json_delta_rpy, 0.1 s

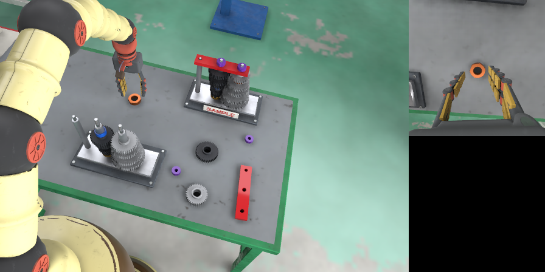R 723 108 66, -1 -1 -100, -16 99 -1, 63. Base. Camera 31 -310 1007, 53 9 -85, 28 -96 7

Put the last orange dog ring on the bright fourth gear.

{}
